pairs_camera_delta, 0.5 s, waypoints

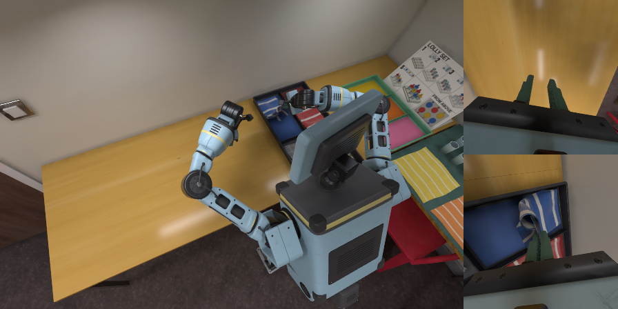R 281 -259 1270, -25 -4 97, -32 -94 -12, 3. L -8 -66 1099, -4 47 88, 16 88 -46, 30. Base. Camera 1943, 4 -46 -89

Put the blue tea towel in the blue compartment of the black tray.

R: position x=+31 y=+81 z=+21 rotation rx=-4.6 ry=+1.4 rz=-1.0 grip=-3 | base forward=+0 left=+0 turn_left=+0.0
